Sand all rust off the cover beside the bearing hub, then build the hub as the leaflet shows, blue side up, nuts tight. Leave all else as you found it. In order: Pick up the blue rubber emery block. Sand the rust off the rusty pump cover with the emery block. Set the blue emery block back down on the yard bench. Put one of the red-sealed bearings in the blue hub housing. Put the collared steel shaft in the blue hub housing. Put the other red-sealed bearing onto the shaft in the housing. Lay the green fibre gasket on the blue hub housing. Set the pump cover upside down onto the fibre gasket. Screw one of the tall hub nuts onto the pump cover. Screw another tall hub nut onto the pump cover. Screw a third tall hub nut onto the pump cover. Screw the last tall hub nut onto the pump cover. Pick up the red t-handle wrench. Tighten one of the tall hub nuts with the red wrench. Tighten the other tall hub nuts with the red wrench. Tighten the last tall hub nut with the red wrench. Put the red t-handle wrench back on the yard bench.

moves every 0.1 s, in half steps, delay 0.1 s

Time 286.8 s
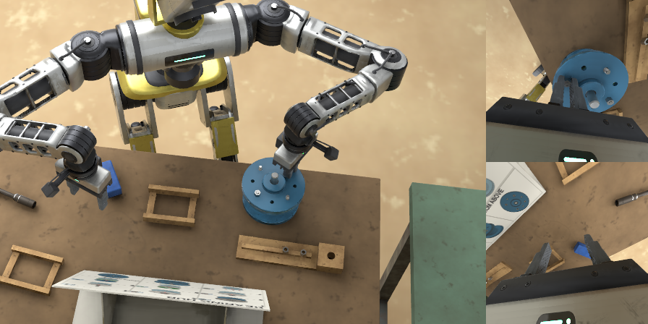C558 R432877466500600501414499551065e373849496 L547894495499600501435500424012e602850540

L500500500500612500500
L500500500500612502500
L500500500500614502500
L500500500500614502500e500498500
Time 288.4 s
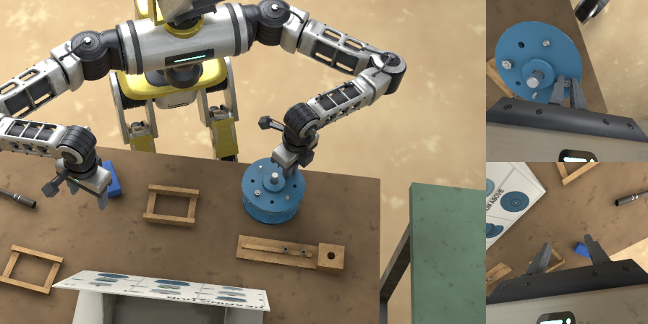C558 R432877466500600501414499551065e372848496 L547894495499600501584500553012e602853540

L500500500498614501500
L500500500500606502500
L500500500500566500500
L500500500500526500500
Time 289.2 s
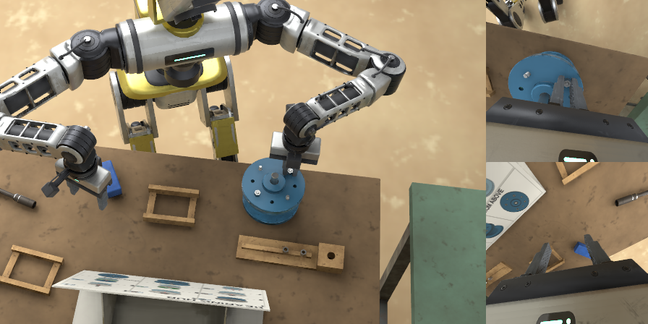C558 R432877466500600501414499551065e372849496 L547894495499600501599501485012e601854540

hold
hold
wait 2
L500500500500492500500
L500500500500454500500
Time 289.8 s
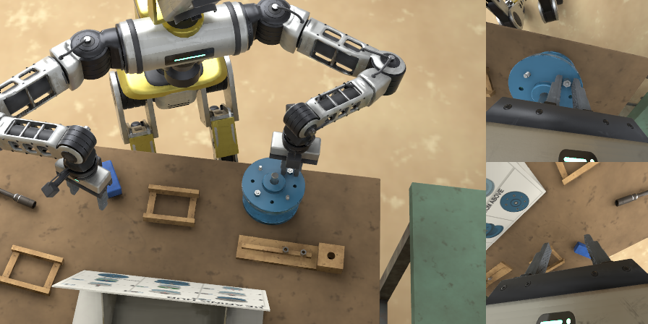C558 R432877466500600501414499551065e372849496 L547894495499600501599501485020e601854540

L500500500500412500500
L500500500500390500500
L500500500500386500500
L500500500502386500500e500494500
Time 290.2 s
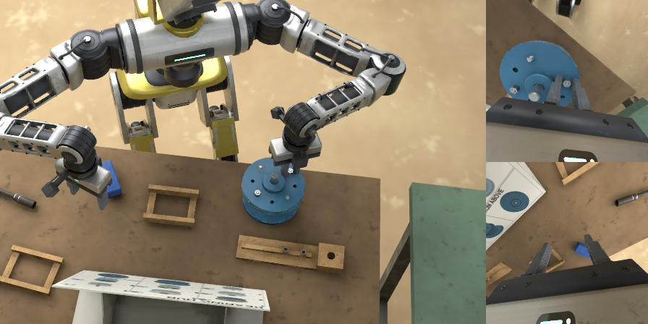C558 R432877466500600501414499551065e372849496 L547894495499600500593501537020e602854540

L500500500502386499500
L500500500500386498500
L500500500500386498500
L500500500500386500500
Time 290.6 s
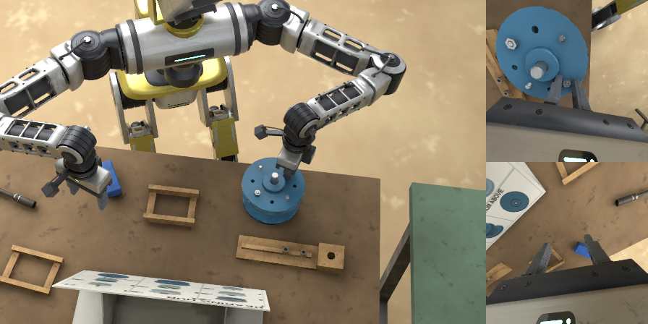C558 R432877466500600501414499551065e373849496 L547894494500600500524500597020e602854540

L500500498500386500500
L500502498502386500500e500494500
L500502500502386500500
L500500502502386499500
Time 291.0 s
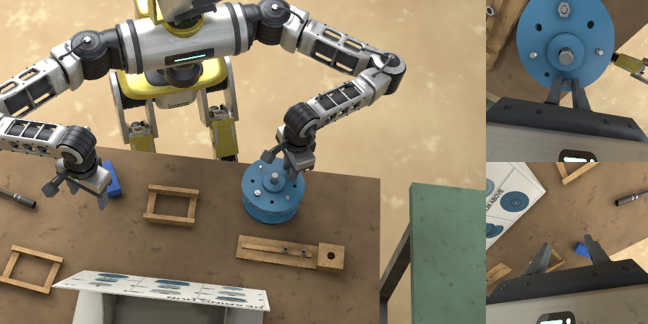C558 R432877466500600501414499551065e373849496 L547894494499600500444499583020e602853540

L500500502500386498500
L500500500500386500500
L500500500500386500500e501494502
L500500500502386500500
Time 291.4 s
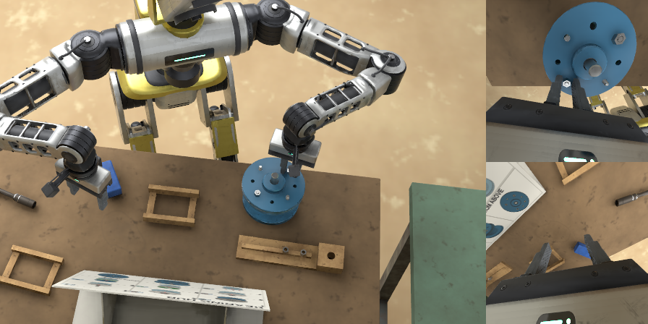C558 R432877466500600501414499551065e373849496 L547894495500600500403500524020e602853540

L500500500500386500500
L500502500500386500500
L500500500502394500500
L500500500502434500500
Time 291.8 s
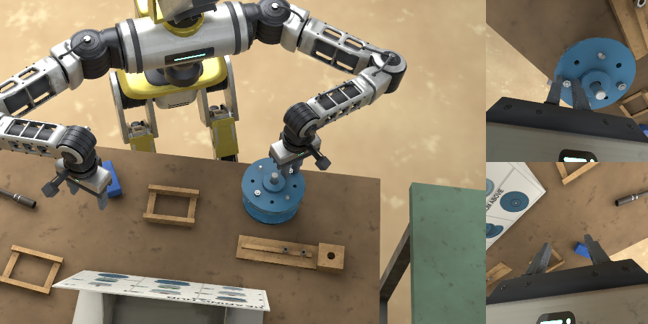C558 R432877466500600501414499551065e372848496 L547894495500600500417500444020e602853540

L500500500500476500500
hold
L500500500500500500500
L500500500500500500480
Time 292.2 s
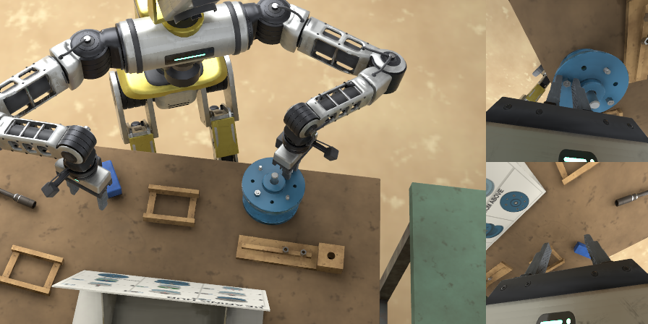C558 R432877466500600501414499551065e372848496 L547894495499600501437500422020e602853540

hold
hold
hold
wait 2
L500500500500546500500e500496500
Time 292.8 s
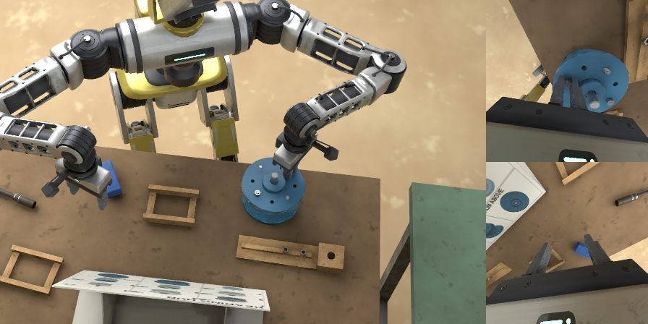C558 R432877466500600501414499551065e372848496 L547894495499600501438500422012e602853540

L500500500500594500500
L500500500500614500500
L500500500498610501500
L500500500500462500500
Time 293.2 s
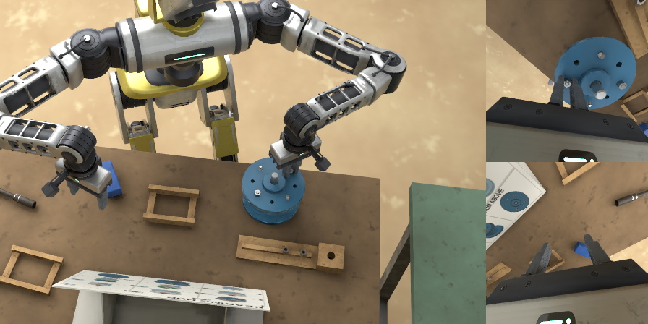C558 R432877466500600501414499551065e372848497 L547894495500600501407500464013e602853540

hold
hold
hold
hold
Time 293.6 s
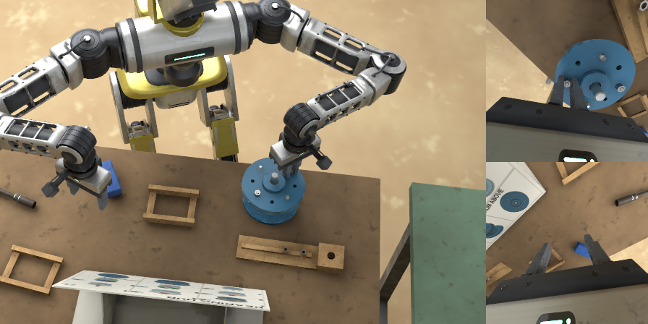C558 R432877466500600501414499551065e372848497 L547894495500600501414500448012e601853540

L500500500500502500509
hold
hold
hold
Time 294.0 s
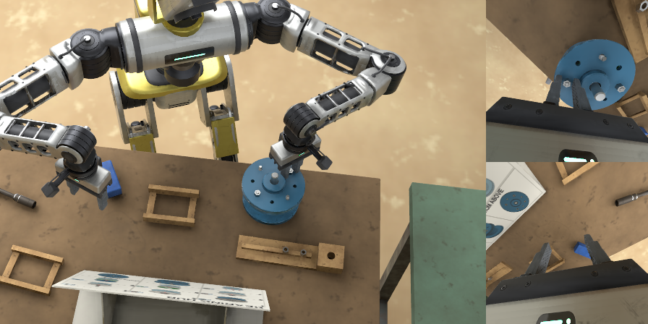C558 R432877466500600501414499551065e372848497 L547894495500600501414500449021e601853540

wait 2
L500494500
L500480500
L499466498500498500500
L498460491500496500500
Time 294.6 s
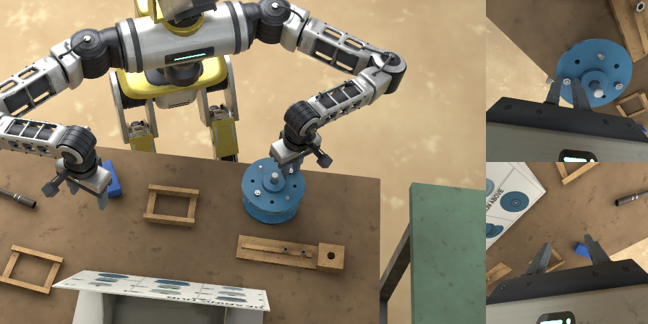C558 R432877466500600501414499551065e372848497 L547891495500600501414500449021e601853540

L497458477500492500500e492470482
L497462460498488500500e487458478
L496470448498484500500
L496486439500486500500
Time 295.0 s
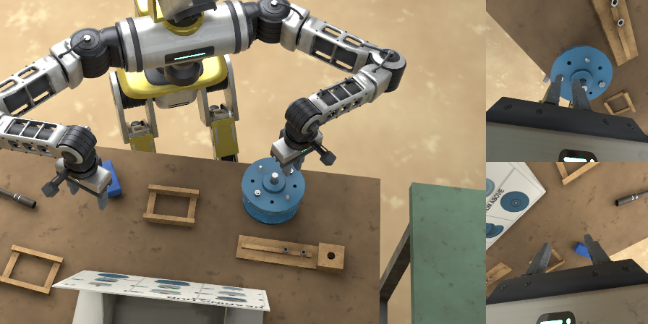C558 R432877466500600501414499551065e372848497 L547883489500600500418500443021e599846536

L498498434500488500505
L498504432500488500500
L496506433500488500500
L495510435498488500500
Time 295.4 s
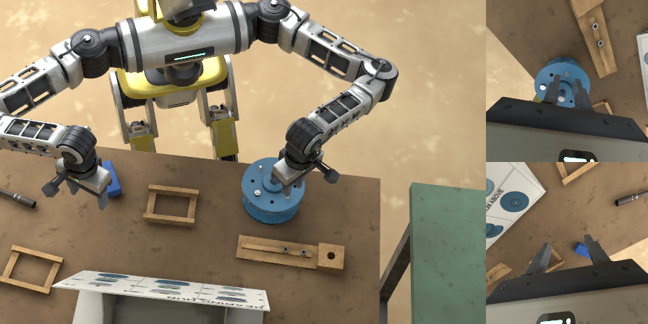C558 R432877466500600501414499551065e372848497 L546882475499600501424500435026e593845528

L494518439498488500500e469498468
L495528443498490500500
L497532444498490500500
L497534444498490500500
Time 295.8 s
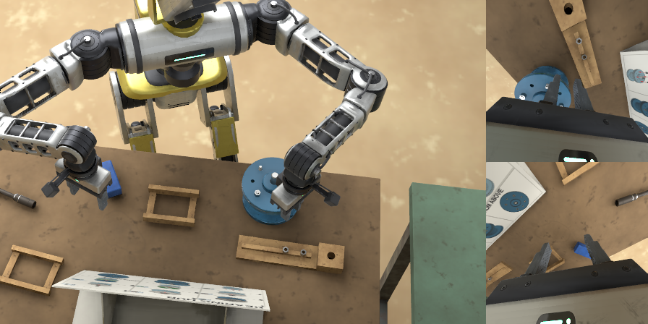C558 R432877466500600501414499551065e372849496 L545887462500600501429500429026e586845520

L496536448500490500500
L496540456500490500500
R500500500 L497544468498492500500
L497546485498494500500
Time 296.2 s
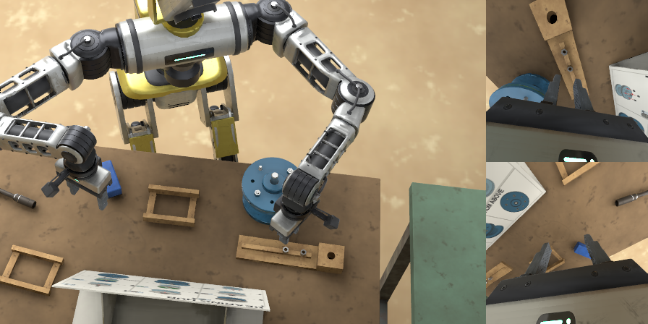C558 R432877465500600501414499551065e372848496 L544895451500600501435500424026e579848514

L499540496499496498500
L498532500
L498520500500498500500
L500510500
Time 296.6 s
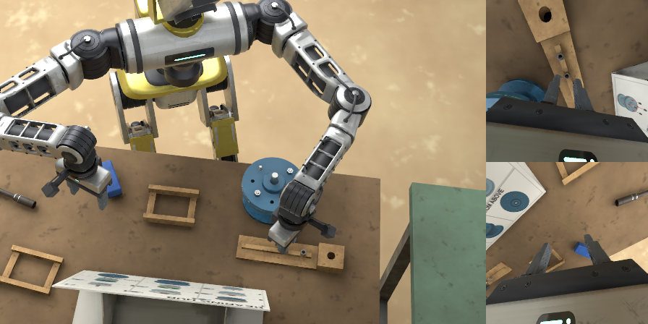C558 R432877466500600501414499551065e372848496 L544903450501600500437501423026e578852513

L500502500
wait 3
L500500500
hold
hold
L500504500
L500510500500500500503
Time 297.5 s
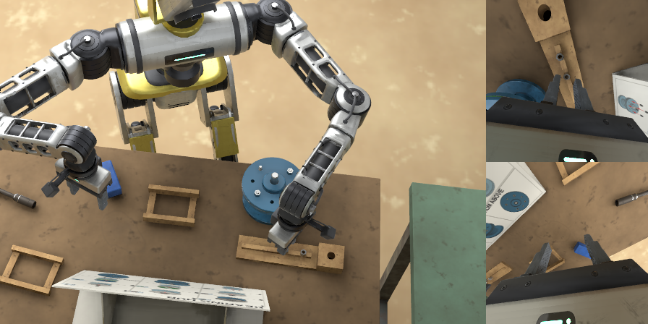C558 R432877466500600501414499551065e372848496 L544903450500600501437501422026e578853513

L500516500
L502518500500500500495
L500518500e501502502
L500518500
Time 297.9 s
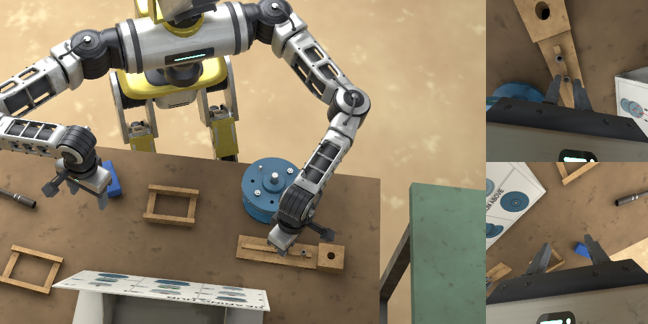C558 R432877466500600501414499551065e372848496 L544907450500600501437501422024e578854513

L498514500
L500510500
L500504500
L500500500500500500503
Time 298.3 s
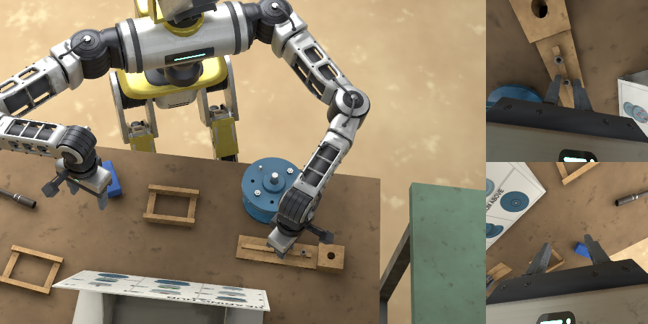C558 R432877466500600501414499551065e372848496 L544909450500600501437501422024e578855513

L500500500
L500500500500500500496
hold
hold
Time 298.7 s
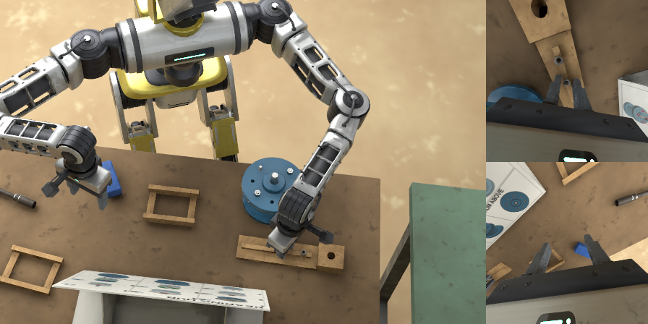C558 R432877466500600501414499551065e372848496 L544909450500600501437501422023e578855513

hold
hold
hold
L500500500500500500477
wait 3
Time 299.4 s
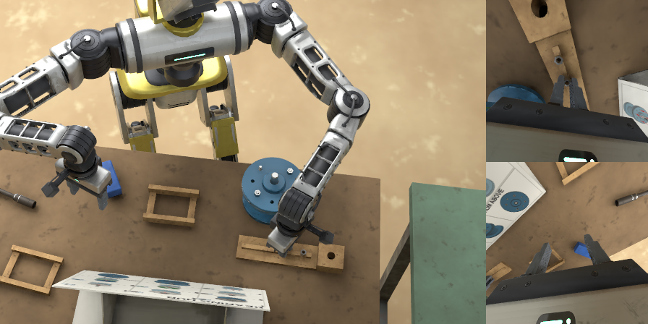C558 R432877466500600501414499551065e372848496 L544909450500600501437501422012e578855513

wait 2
L500486500
L502470500
L501454502
L501448506
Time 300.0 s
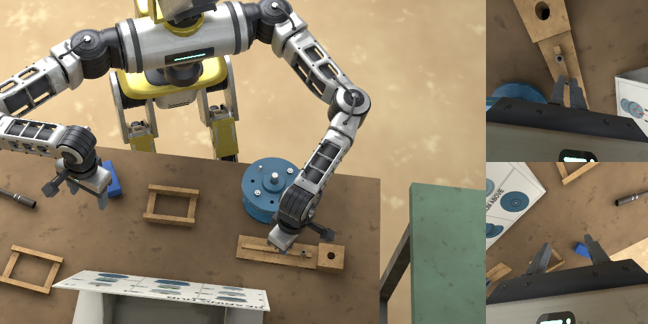C558 R432877466500600501414499551065e372848496 L544904450500600501437501422012e578853513

L500442516
L502444527
L502444535
L502450542e526474521
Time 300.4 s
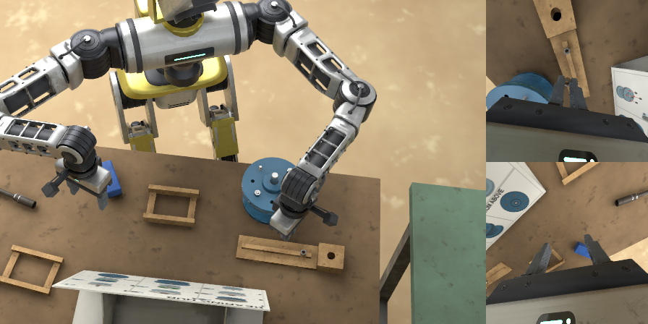C558 R432877466500600501414499551065e372848496 L544893455500600500437500422012e580849515

L504466552
L503482563
L504490567
L503494564
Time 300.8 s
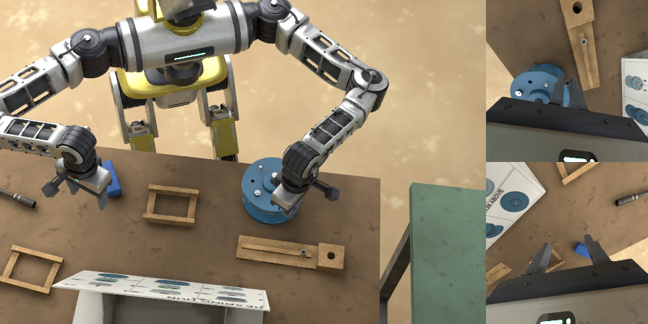C558 R432877466500600501414499551065e372848497 L545886468500600500437500422012e589846523

L503502554
L503510540
L501516523
L498520508
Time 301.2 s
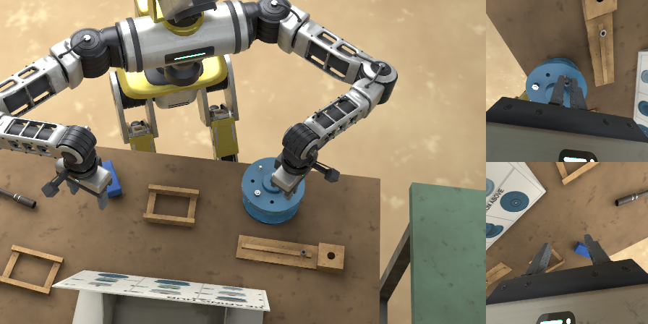C558 R432877466500600501414499551065e372848497 L546887477500600500437500422012e593847527

hold
L498504500
L500500500
hold
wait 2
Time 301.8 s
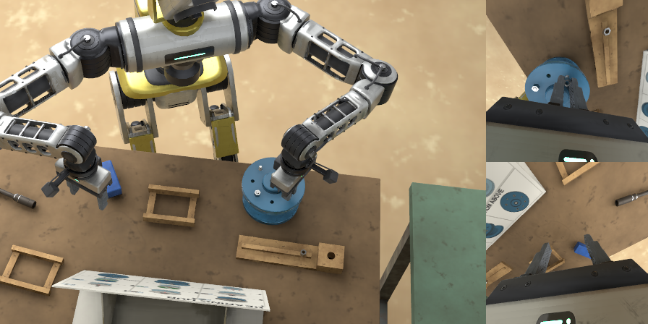C558 R432877466500600501414499551065e372848497 L545890477500600501437501422012e594848528

hold
L498502500
hold
L499502498
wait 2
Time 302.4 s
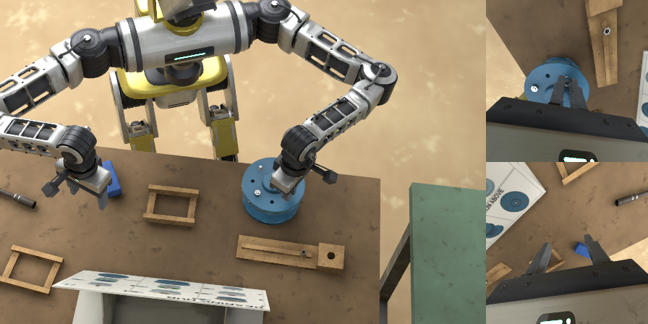C558 R432877466500600501414499551065e372848497 L545890477500600501437501422012e594848528

hold
L500502500
L500504500
L500506500
L502506500
L502506500
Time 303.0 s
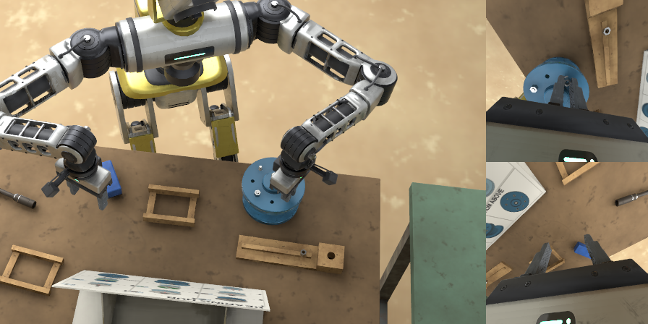C558 R432877466500600501414499551065e372848497 L545891477500600501437501422012e594849528

L500506502
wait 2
L500506500
hold
L500506502
L498506501
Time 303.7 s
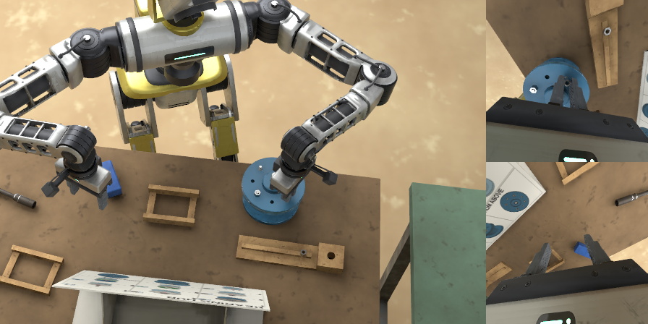C558 R432877466500600501414499551065e372848497 L545891477500600500437500422012e594849528

hold
L500506502
L501506504
L503506503
L502506499
L502504500
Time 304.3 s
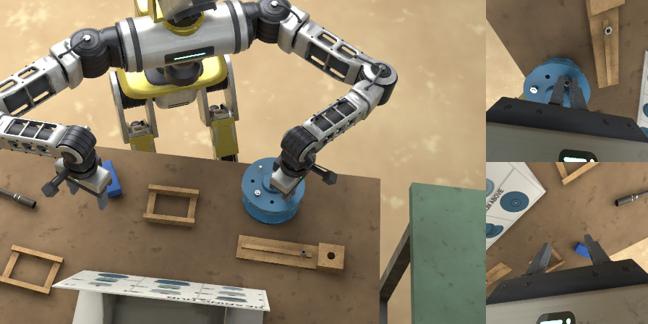C558 R432877466500600501414499551065e372848497 L545891477500600500437500422012e594849528

hold
L502502500
L502504500
L500506500
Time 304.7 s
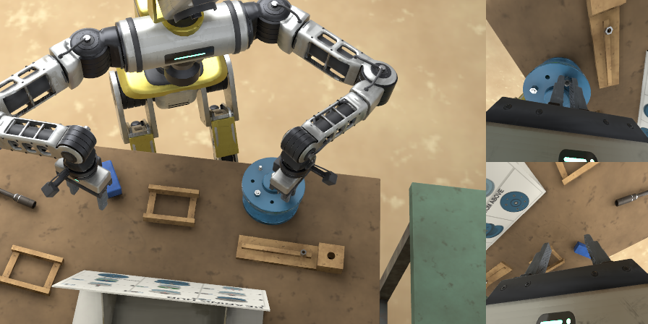C558 R432877466500600501414499551065e372848497 L545892477500600501437500422012e594849528

L500506500500500500500
L500506500
hold
L500508500
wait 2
L500508502502500500500
L500506502
hold
L500500500500500500500
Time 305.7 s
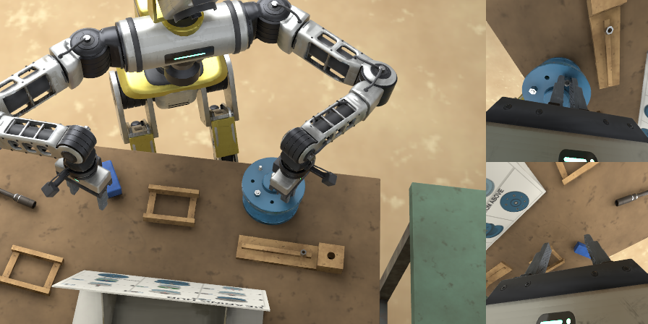C558 R432877466500600501414499551065e372848497 L545892477500600501437500422012e594850528

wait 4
L500500500500502500500
L500502500500532500500
L500504500500568500500
L500506500500590500500
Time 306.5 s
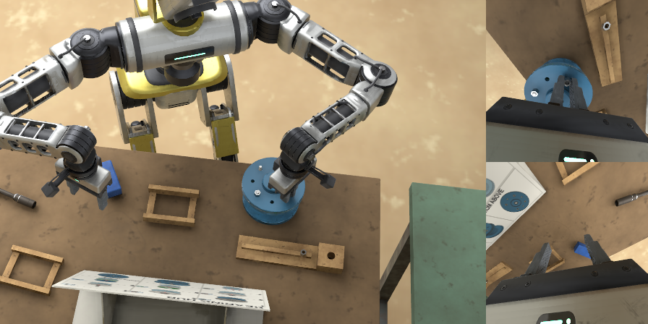C558 R432877466500600501414499551065e372848497 L545892477500600500426500433012e594850528

L500506500500594500500
L500506500500596500500
L500504500500596500500
L500504500500596500500
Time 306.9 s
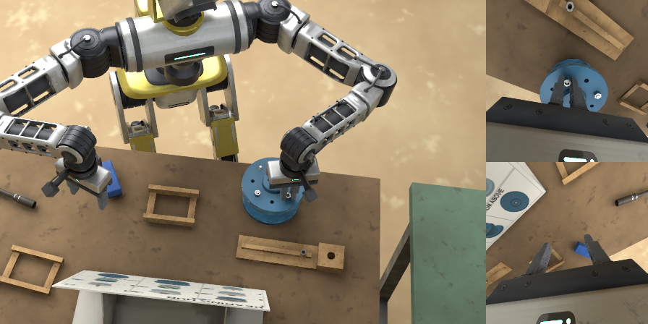C558 R432877466500600501414499551065e372848497 L545892477500600500400500504012e594851528

L500504500500594500500
L498506500500594500500
L498506500500596500500
L498504500500596500500
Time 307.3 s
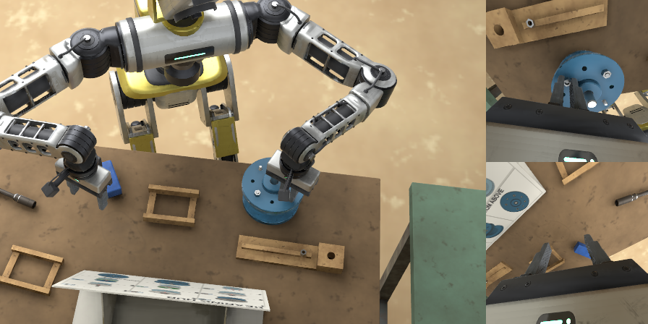C558 R432877466500600501414499551065e372848497 L545892477500600500426501567012e594851528

L498504500502596500500
L498504500502596500500
L498504500500596502500
L498504500500596502500
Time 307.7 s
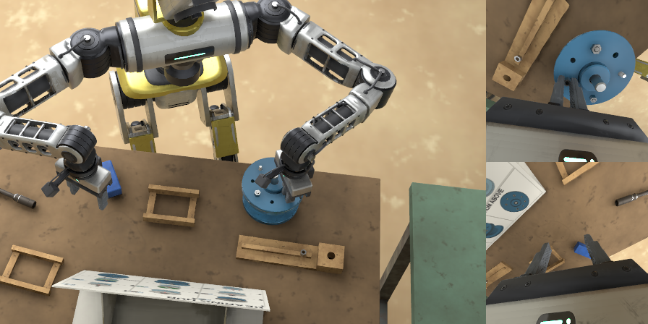C558 R432877466500600501414499551065e372848497 L545893477500600500478500598012e594852528

L498504500500596500500
L498506501500596500500
L498506501500596500500
L498504501500596500500
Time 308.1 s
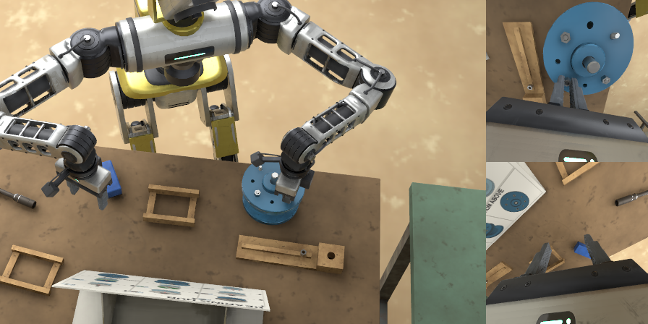C558 R432877466500600501414499551065e372848497 L545893477500600500546500589012e594852528

L498504501502596500500
L498504501502596500500
L498506501500594500500
L498506501500596500500
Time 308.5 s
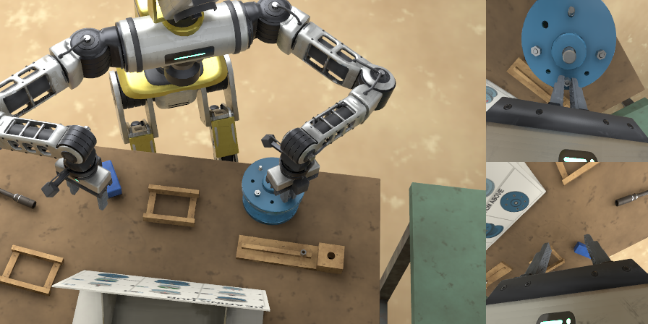C558 R432877466500600501414499551065e372848497 L545893477500600500595500530012e593853528

L500504502502594500500
L500504502502564500500
L500504502502526500500
hold
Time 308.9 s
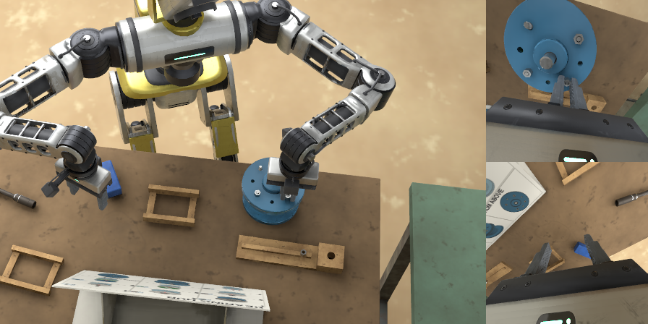C558 R432877466500600501414499551065e372848497 L544893477500600500599500485012e593853528

hold
L500500500500500500514
L500502502500500500508
hold
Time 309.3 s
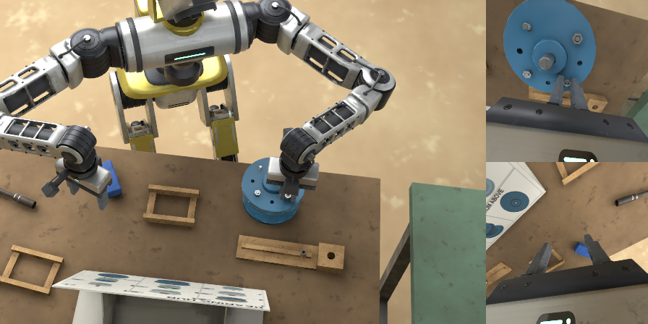C558 R432877466500600501414499551065e372848497 L544893477500600500599500484020e593853528

L500500502502492500500
L500500500502454500500
L500500500500412500500
L500500500500390500500
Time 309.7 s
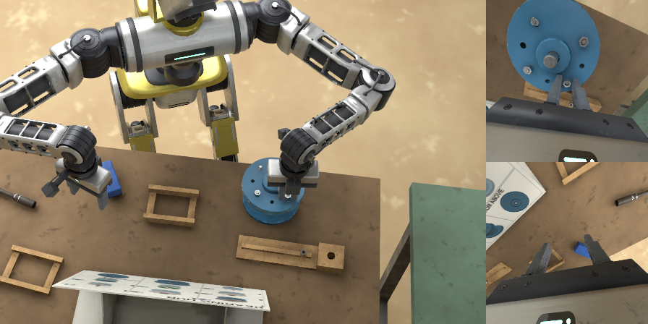C558 R432877466500600501414499551065e372848497 L544893477500600500599500517020e593854528

L500500500500386500500
L500500498500386500500e500498500
L500500498500386500500
L500500500500386498500
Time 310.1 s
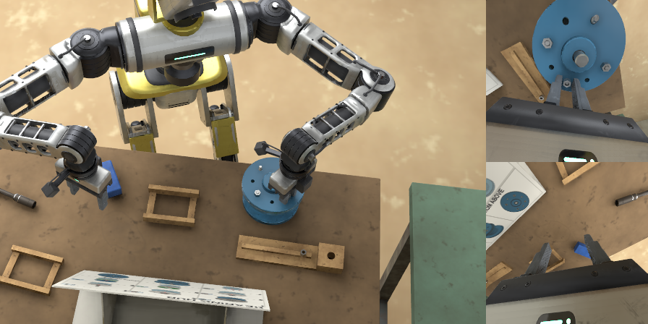C558 R432877465500600501414499551065e372848497 L545893477499600500553501585020e593854528

L500502502500386498500
L500500500500386500500
L502500500500386500500e500498500
L502500500500386500500
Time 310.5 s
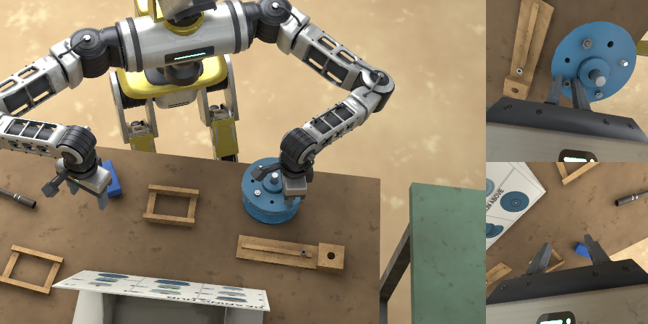C558 R432877466500600501414499551065e372848497 L545893477500600500472500596020e593855528

L500500500500386500500e502486500
L500500500500386500500e502480500
L500500500500386500500
L500500500500388500500
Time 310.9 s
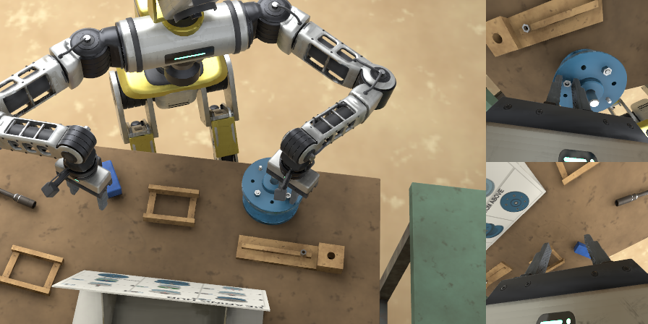C558 R432877465500600501414499551065e372847497 L545893477500600500410500544020e594852528

L500502502500388500500e500498500
L498500500500386500500
L498500500500386500500
L498500500500386500500
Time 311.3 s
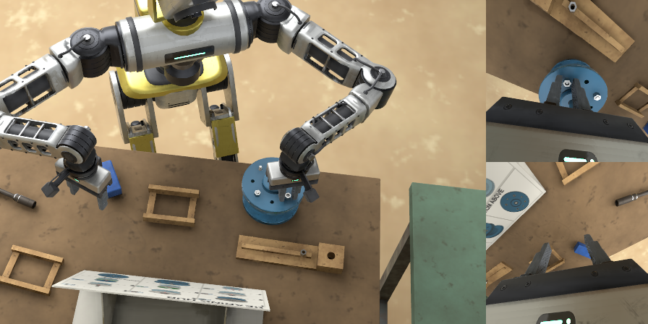C558 R432877466500600501414499551065e372847497 L545893477500600500407501463020e594852528

L500500500500394500500e500498500
L500500500500432500500
hold
hold
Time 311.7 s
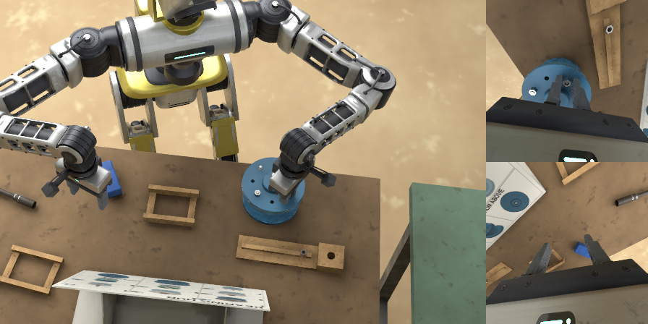C558 R432877466500600501414499551065e372847497 L545893477500600501437501422020e594852528

hold
L500500500500500500480
hold
hold
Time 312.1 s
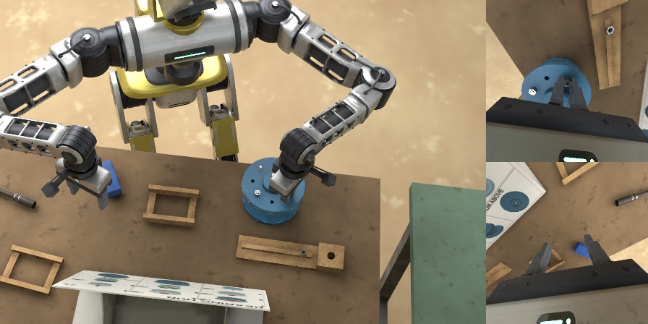C558 R432877466500600501414499551065e372847497 L545893477500600501437501422012e594852528

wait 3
L500500500500546502500
L500500500500594502500
L500500500500612500500
L500500500500612500500
